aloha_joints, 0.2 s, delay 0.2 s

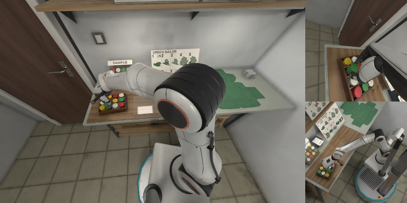R joints -58 19 104 8 25 -27, 371 569 105, -1 0 -100, 40 92 0, 19, tips 21 39 176, 21 95 178, 9 63 89, -14 60 80, -31 59 72. Torso joints 480. Camera 13 172 697, 58 10 -81, 18 -98 0
[-1.005, 0.324, 1.809, 0.141, 0.443, -0.466, 0.14, 0.021, 0.039, 0.176, 0.021, 0.095, 0.178, 0.009, 0.063, 0.089, -0.014, 0.060, 0.080, -0.031, 0.059, 0.072, 0.480]

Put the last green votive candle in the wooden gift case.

[-1.000, 0.336, 1.834, 0.203, 0.398, -0.506, 0.03, 0.022, 0.049, 0.174, 0.023, 0.084, 0.176, 0.009, 0.063, 0.089, -0.015, 0.060, 0.080, -0.030, 0.059, 0.073, 0.480]
